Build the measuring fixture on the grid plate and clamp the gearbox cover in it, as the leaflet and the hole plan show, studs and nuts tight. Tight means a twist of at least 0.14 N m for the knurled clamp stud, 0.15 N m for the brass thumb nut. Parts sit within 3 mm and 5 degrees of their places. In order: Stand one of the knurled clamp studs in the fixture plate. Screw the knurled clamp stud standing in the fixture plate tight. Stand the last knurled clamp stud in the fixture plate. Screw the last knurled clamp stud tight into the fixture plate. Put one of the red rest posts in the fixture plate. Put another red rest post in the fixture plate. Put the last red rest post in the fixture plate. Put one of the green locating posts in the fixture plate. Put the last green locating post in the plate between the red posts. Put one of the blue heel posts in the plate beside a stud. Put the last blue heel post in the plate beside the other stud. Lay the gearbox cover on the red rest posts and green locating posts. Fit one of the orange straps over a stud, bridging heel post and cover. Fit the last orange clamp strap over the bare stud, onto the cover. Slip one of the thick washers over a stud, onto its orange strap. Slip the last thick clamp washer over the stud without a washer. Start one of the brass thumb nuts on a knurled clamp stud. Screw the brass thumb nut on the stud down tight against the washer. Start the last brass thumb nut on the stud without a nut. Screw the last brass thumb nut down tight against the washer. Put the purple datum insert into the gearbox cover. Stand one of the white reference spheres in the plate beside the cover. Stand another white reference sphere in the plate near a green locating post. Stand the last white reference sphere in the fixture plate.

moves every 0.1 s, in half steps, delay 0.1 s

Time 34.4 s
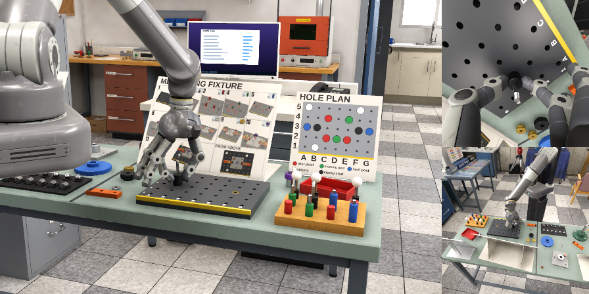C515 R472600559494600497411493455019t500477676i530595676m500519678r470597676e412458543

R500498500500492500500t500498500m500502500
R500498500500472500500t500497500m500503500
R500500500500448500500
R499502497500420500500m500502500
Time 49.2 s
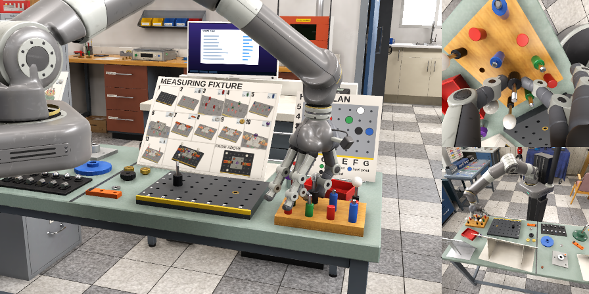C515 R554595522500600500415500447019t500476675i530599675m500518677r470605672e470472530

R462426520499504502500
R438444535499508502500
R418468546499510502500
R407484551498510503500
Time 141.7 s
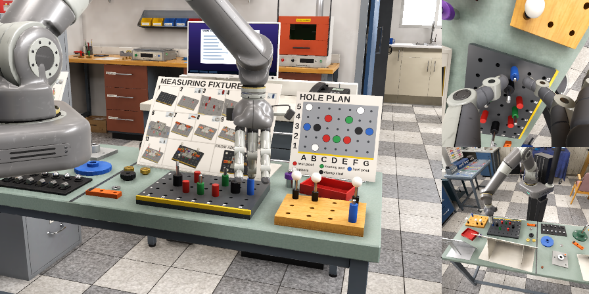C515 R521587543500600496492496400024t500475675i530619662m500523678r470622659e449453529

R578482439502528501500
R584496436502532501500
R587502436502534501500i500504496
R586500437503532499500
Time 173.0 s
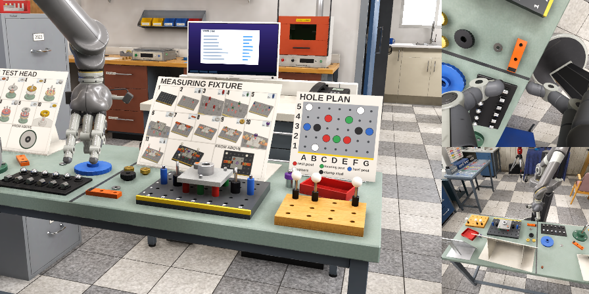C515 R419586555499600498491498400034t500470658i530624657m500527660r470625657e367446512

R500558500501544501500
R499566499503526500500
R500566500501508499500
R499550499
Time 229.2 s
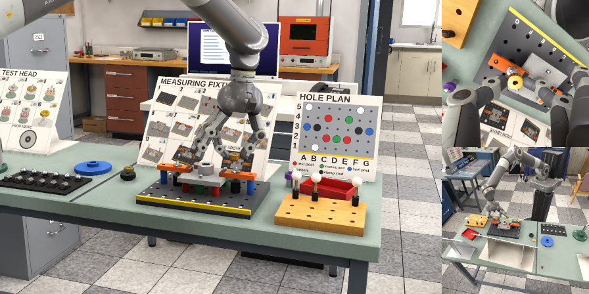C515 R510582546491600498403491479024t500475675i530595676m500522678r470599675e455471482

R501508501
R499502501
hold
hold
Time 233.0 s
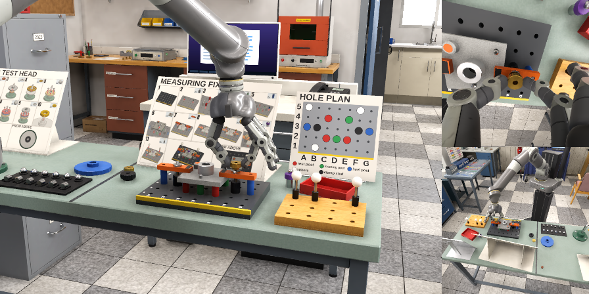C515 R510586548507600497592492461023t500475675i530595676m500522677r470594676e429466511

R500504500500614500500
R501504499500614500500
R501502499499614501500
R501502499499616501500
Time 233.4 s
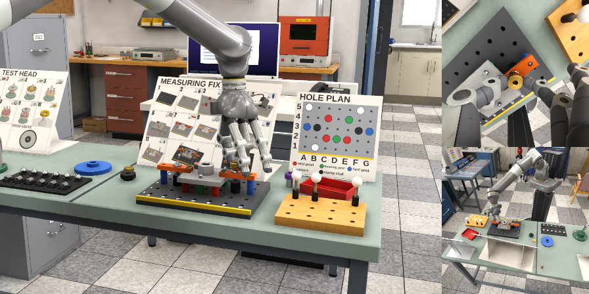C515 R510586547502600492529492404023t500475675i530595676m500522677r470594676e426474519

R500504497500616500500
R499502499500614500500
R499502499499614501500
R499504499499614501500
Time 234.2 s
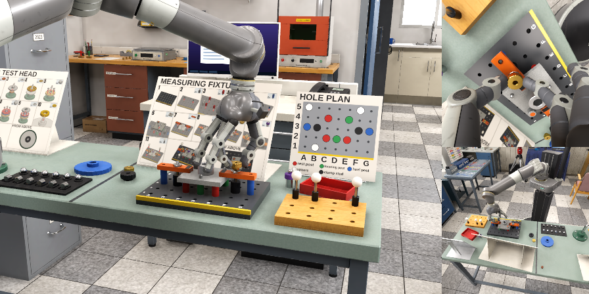C515 R510587547493600496412492452023t500475675i530595676m500522677r470594676e424485526

R497502500t500513495m500480492
Rt500506498m500491497
R497502500499496501500t500499500m500501500
R497502500499490501500t500498500m500502500
R497504500500472500500t500498500m500503500
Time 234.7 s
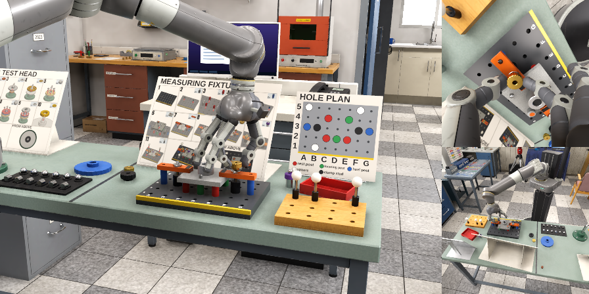C515 R510587547493600496414492449027t500473676i530595676m500523678r470594676e424485526

R499502499500448500500t500498500
R500500500500420500500m500502500
R500498500500398500500
R500500500500388500500i500504498m500501500r500504498
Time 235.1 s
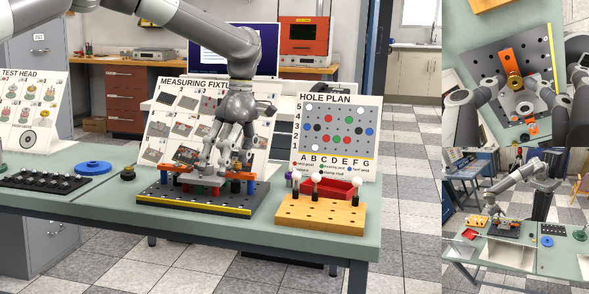C515 R510587547496600492456492411031t500471676i530595676m500526678r470594676e425481524

R500498500500386500500i500514492m500501500r500515492
R499498499500388500500i500519489m500501500r500520489
R499500499500388500500i500520488r500520488
R499500499500388500500i500516489m500501500r500515489
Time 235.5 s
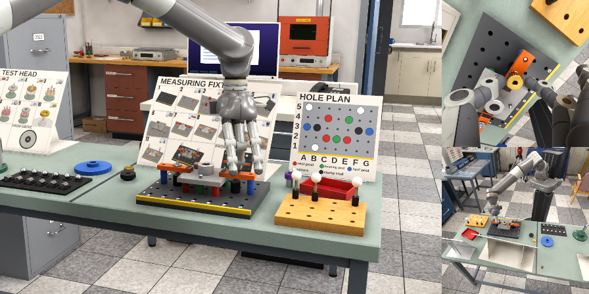C515 R510587547503600492540492409032t500471676i530614666m500527678r470614666e426473519

R500500500500386500500t500499500i500510492r500510492
R500498500500388500500i500505495r500506494
R500498500500388500500i500504496
R499498499500390500500i500505496r500502498
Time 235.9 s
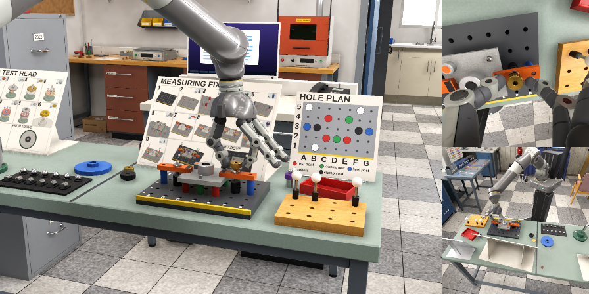C515 R510587548508600497596491472034t500470676i530620661m500527678r470623658e430465510

R500500497501392501500i500503497
R501500499501394501500i500504496
R500500497500394500500i500502498
R500498497500396500500
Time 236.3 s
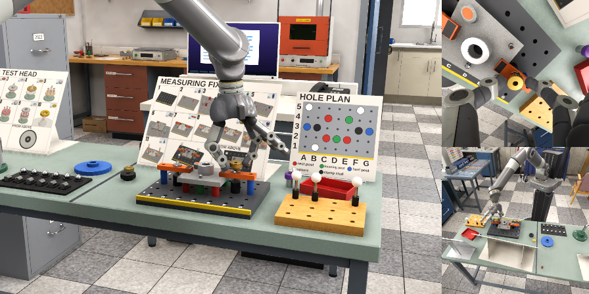C515 R509587548508600504585491552034t500470676i530624657m500527678r470624657e437461500

R500500500500396500500
R503500500500398500500
R501500499499398501500
R501500499500398503500
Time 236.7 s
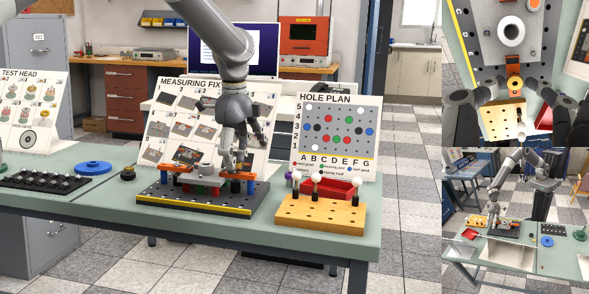C515 R509587547503600508522492597034t500470676i530625656m500527678r470624657e444462491

R501502499501398501500
R503500500500400500500
R501500501500398500500
R500500503500398500500
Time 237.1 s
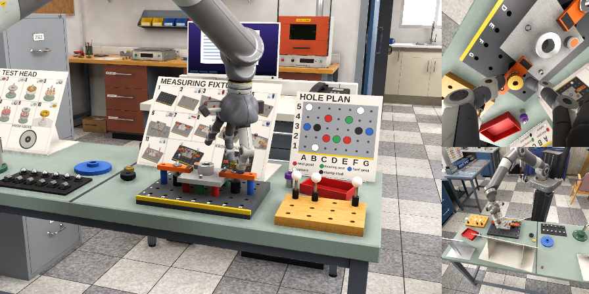C515 R509587547496600507447492584034t500470676i530625656m500527678r470624657e451466485

R500500500500398500500
R500500500500400500500
R500500500500434500500
R500502500499476501500
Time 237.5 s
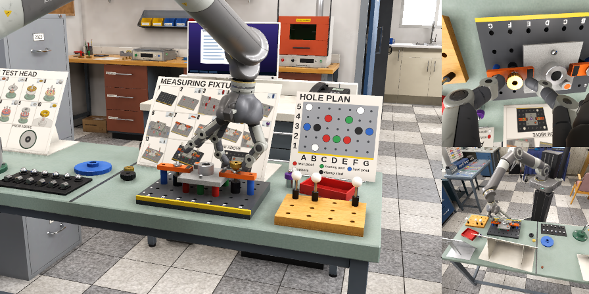C515 R509587547493600503406492532034t500470676i530625656m500527678r470624657e455471483

hold
R500500500500500500500
hold
Rt500502500m500498500
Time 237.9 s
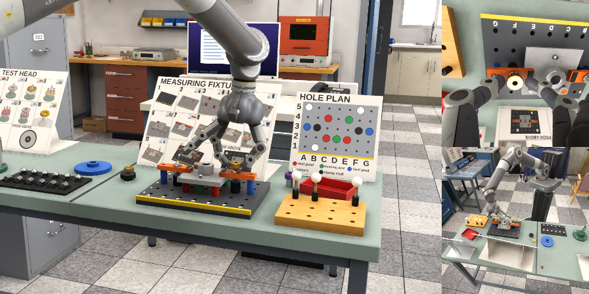C515 R510587547492600503405492530034t500470676i530625656m500527678r470624657e455471483

Rt500505500m500496500
hold
Rt500505500m500496500
Rt500499500m500496500
Rt500504499i500498502m500494498r500499501
Rt500510497i500493506m500486495r500494505
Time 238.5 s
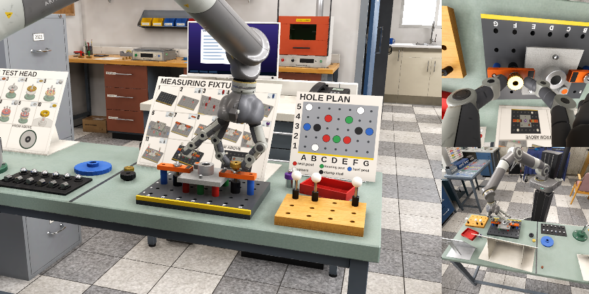C515 R510587547492600503405492530027t500473676i530625656m500524678r470624657e455471483

Rt500516494i500493506m500478491r500493506
R500500500500502500500i500492506r500492506
R497498500500522500500t500516494i500492506m500478491r500492506
R497498500500546500500t500515495i500492506r500492506
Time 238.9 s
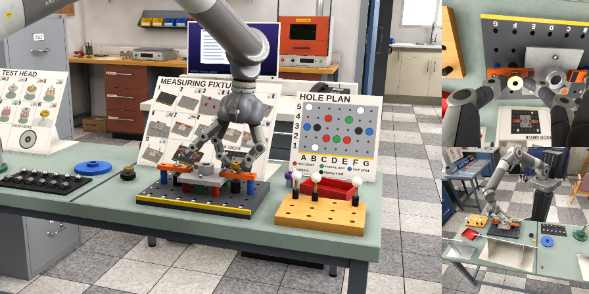C515 R510587547492600503406492533024t500475675i530617663m500522677r470617663e455471483

R497498500500570500500i500492505r500492505
R499496499500592500500i500492505r500492505
R497496500500602500500i500492505r500492505
R499496501500602500500i500492505r500492505e471476522
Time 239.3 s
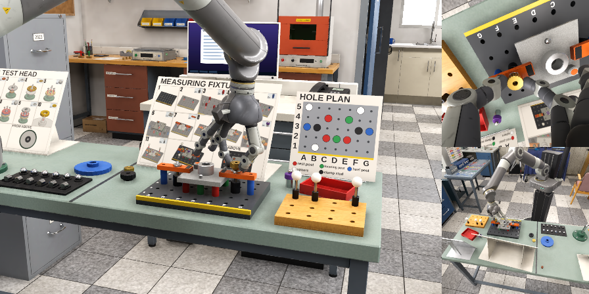C515 R509587547495600506440492580024t500475675i530607670m500522677r470607670e451467485

R499496501501602499500i500492505r500492505
R499496501501602499500i500494503r500492504
R499496501500602500500
R499496501500602500500
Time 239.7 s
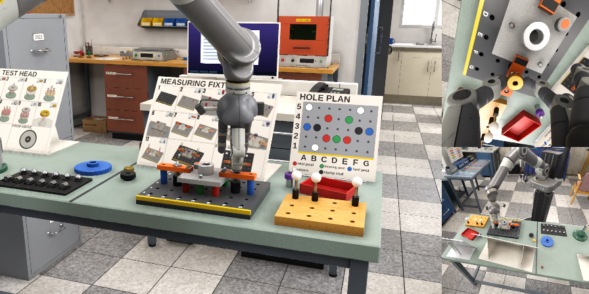C515 R509587547501600508514492599024t500475675i530598675m500522677r470598675e445462491

R499498501501602499500i500497501m500478492r500498501
R499498501501602499500
R499498501500602500500
R500498503500604500500
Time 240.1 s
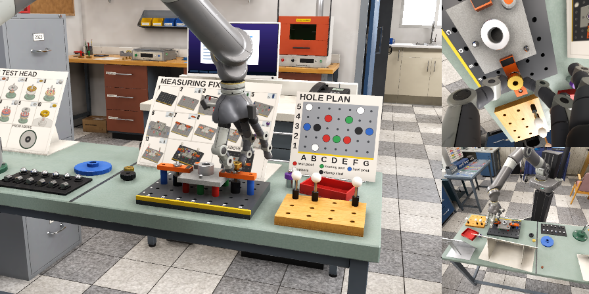C515 R509587547507600505580492560024t500475675i530595676m500522678r470595676e437462500

R499498501500606500500
R500498500500608500500
R500498500499608499500
R500498500499606499500
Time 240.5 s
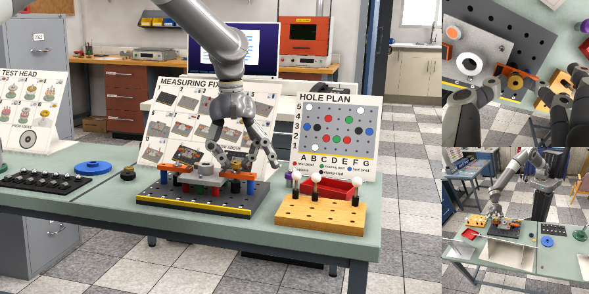C515 R510587548508600499598492482024t500475675i530595676m500522678r470595676e430465510

R500498500500606500500
R500500500500606500500
R500498500500608500500
R500498500500606500500
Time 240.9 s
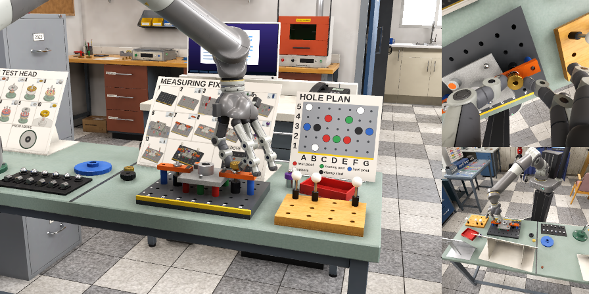C515 R510587547504600493554492416024t500475676i530595676m500522678r470595676e426472518

R500498500500606500500
R500498500499606501500
R499500499499606501500
R499498499500606500500
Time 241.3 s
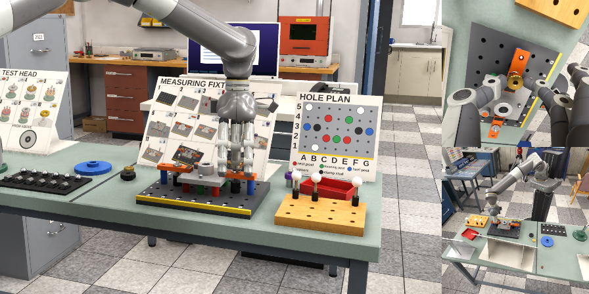C515 R510587547497600492475491404024t500475676i530595676m500522678r470595676e426480523

R499498499500606500500
R499498499500608500500
R499498499500590500500
R499498499500546500500e493514510
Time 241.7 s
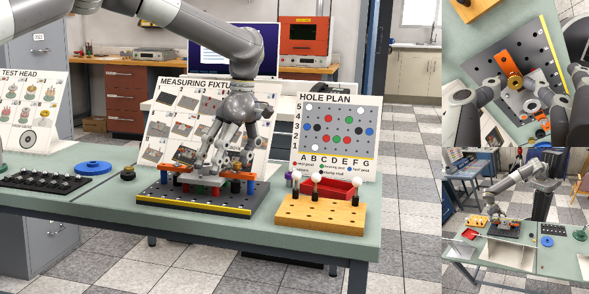C515 R510587547492600496413492452024t500475676i530595676m500522678r470595676e425485525

R497498500500512500500
hold
hold
R500498500500500500500
hold
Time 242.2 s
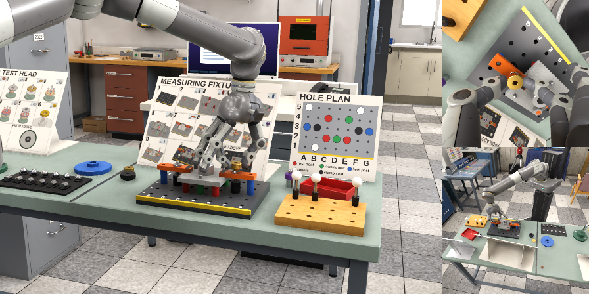C515 R510587547492600497407492463024t500475676i530595676m500522678r470595676e424486526

hold
hold
R500500500500500500500
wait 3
R499498499500498500500t500512496m500482493
R497498500500496500500t500505499m500493498
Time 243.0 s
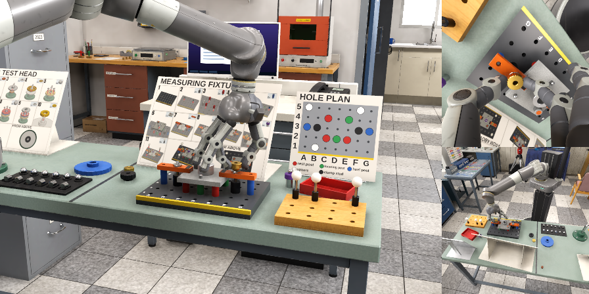C515 R510587547492600497407492464024t500475676i530595676m500522678r470595676e424486526

R499498499500494500500t500499500m500501500
R499498499500492500500t500498500m500502500
R499500499500474500500t500497500m500503500
R499500499500450500500
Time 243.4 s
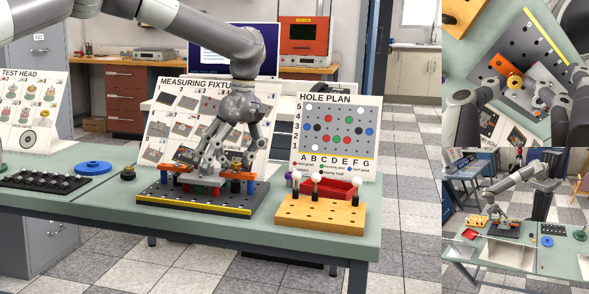C515 R510587547493600497410492457028t500472676i530595676m500524678r470595676e424485526

R500500500500422500500m500502500
R499500501500402500500t500499499
R499498501500394500500t500500499i500502499m500501500r500502499
R497498500500394500500i500515492m500501500r500515492
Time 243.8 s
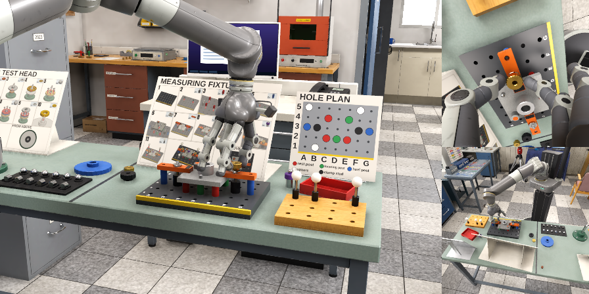C515 R510587547496600493453492412032t500471676i530595676m500526678r470595676e425480523

R499500499500392500500i500520489m500501500r500517491
R500500500500392500500i500520488r500516490
R500500500500394500500i500515489r500514490
R500498500500394500500i500509492r500512490
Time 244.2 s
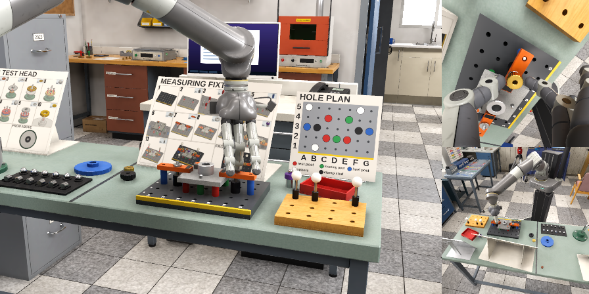C515 R510587547502600492533492406032t500471675i530616664m500527678r470612667e426473518

R499498499500394500500r500510492
R499498499500394500500i500505496r500506495
R499500499500392500500i500503497
R500500500500392500500
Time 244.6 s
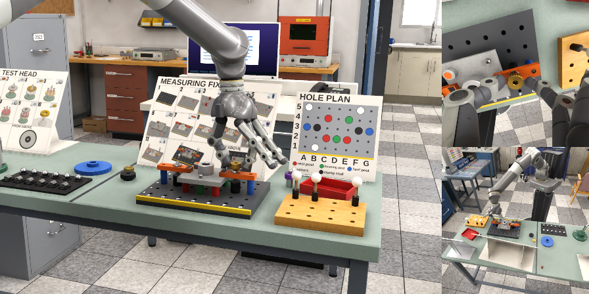C515 R509587548507600496592492461033t500471675i530619662m500527678r470624657e430466511

R501498499500394500500i500505496
R501498499501394501500i500509492
R499500499501396501500i500509492
R501498499500398500500i500504496
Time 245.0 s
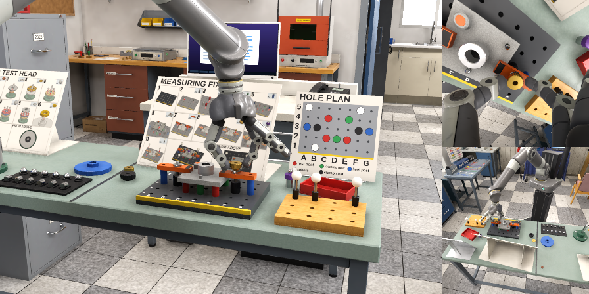C515 R509587548508600503591492541033t500471675i530623659m500527678r470625657e437462500

R501498499500398500500
R500500500501400501500i500501499
R501500499501400501500i500502498
R501500499500398500500i500504496
